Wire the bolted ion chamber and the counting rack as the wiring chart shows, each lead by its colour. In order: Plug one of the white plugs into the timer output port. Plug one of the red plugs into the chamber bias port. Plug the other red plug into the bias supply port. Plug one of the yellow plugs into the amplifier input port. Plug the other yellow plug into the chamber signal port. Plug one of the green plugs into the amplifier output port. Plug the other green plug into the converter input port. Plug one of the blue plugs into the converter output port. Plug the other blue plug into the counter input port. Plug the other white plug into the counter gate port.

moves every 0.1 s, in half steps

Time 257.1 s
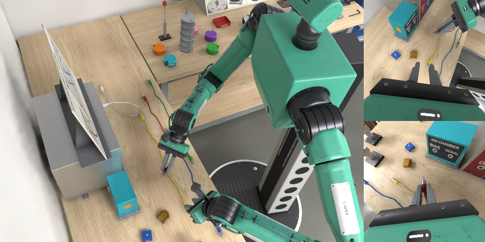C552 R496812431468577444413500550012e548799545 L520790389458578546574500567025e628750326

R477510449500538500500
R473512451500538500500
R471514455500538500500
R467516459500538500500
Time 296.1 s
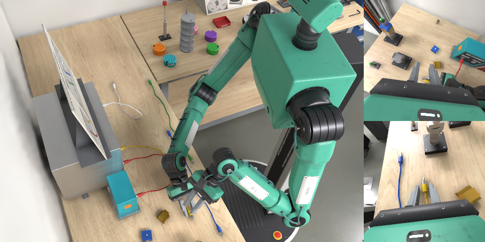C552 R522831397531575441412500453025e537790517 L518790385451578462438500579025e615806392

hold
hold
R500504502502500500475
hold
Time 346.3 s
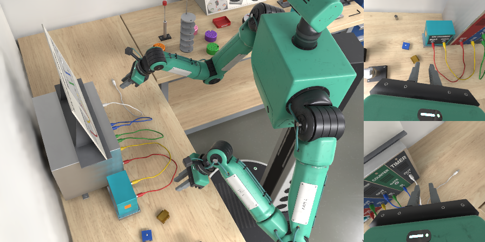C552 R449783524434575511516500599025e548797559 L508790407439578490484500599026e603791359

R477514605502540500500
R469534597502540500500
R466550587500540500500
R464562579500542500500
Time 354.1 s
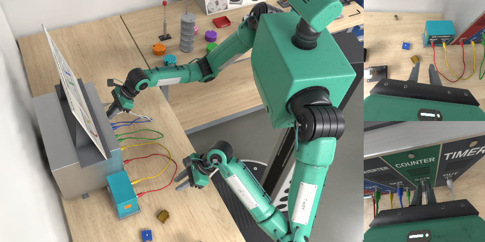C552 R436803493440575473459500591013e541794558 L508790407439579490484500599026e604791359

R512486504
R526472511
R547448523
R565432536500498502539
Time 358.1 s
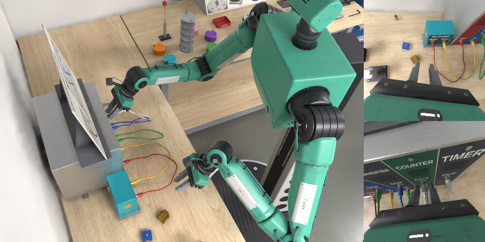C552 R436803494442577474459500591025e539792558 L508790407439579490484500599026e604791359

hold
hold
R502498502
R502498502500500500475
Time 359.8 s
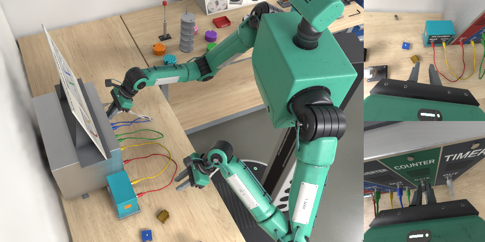C552 R436804493443578474459500591013e539792558 L508790407439578490484500599026e603791359

R504498506
hold
hold
R502498502
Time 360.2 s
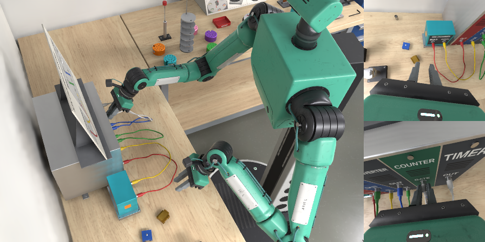C552 R436804493443578474459500591013e539793558 L508790407439579490484500599026e604791359

R500498500500500500512
hold
hold
hold
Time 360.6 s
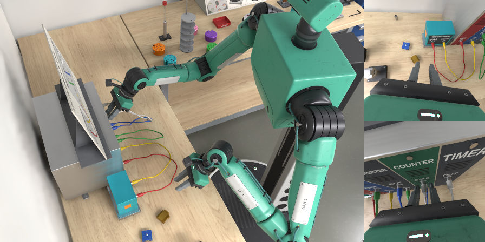C552 R435804493443578474459500591025e539792558 L508790407439579490484500599026e604791359

R504496502
R514486506
R526474513500500500535
R543454523
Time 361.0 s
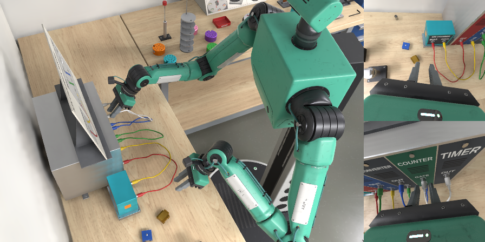C552 R439800495443578474459500591035e540793560 L508790407439579490484500599026e604791359

R557438532
R565430540
R565432546
R559438546
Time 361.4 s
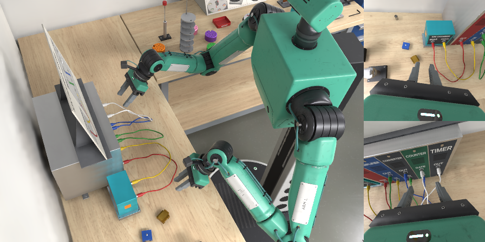C552 R452786503442577474459500591060e544793568 L508790407439578490484500599026e604791359

R553446543
R539460533
R525474521
R512488510
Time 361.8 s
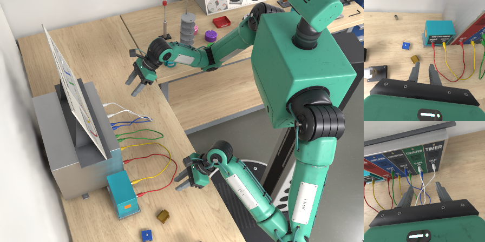C552 R459779509443578474459500591060e546792574 L508790407439578490484500599026e604791359

hold
hold
hold
hold
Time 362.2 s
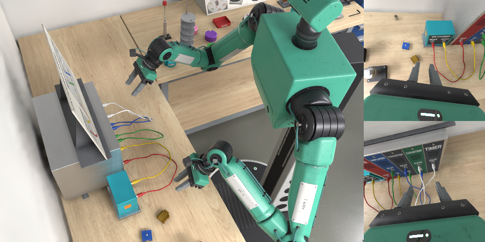C552 R459779510443578474459500591060e546792574 L508790407439579490484500599026e603791359

hold
hold
hold
hold
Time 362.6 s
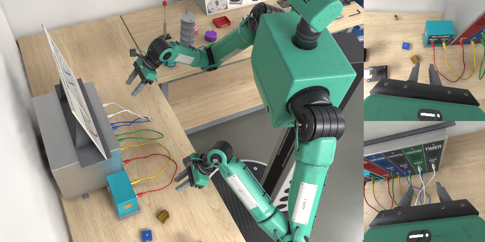C552 R459779509443578474459500591060e546792574 L508790407439578490484500599026e603791359

done
